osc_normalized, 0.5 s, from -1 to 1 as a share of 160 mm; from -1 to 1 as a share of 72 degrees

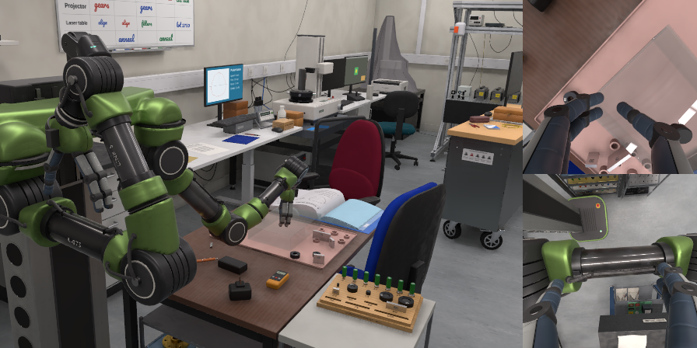R 252 -228 1261, 0 0 -100, 100 0 0, 126, tips 0 -75 146, 12 74 147, -12 74 147. L 213 773 848, -3 -13 -99, -62 78 -8, 18, tips 0 18 145, 12 -17 147, -12 -17 147. Base. Camera 978 -836 1586, -45 84 -29, 88 48 3

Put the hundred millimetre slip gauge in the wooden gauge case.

[0.000, 0.000, 0.000, 0.000, 0.000, 0.000, -1.00, 0.000, 0.000, 0.000, 0.000, 0.000, 0.000, 0.000, 0.000, 0.000, -0.656, 0.330, -0.001, -0.027, 0.018, 0.102, 0.71, 0.000, 0.000, 0.000, 0.000, 0.000, 0.000, 0.000, 0.000, 0.000, 0.000, 0.000, 0.000]
